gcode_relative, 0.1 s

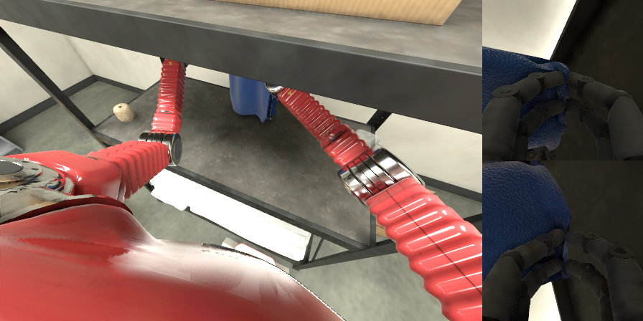R 724 228 1278, 76 47 44, -38 -23 90, 0, tips 20 -5 147, 18 11 146, -18 9 144, -18 -8 146. L 752 383 1266, 85 -42 32, -16 38 91, 1, tips 16 10 147, 18 -6 143, -18 -4 143, -18 10 147. Head 25 54. Camera 86 31 1437, 53 24 -81, 42 -91 0

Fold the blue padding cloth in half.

T1 G91 G1 X11.1 Y-8.4 Z0.2 A-0.6 B0.9 C-0.3 S0.0
T2 G91 G1 X12.2 Y-7.5 Z2.9 A-0.7 B-2.2 C0.0 S0.0
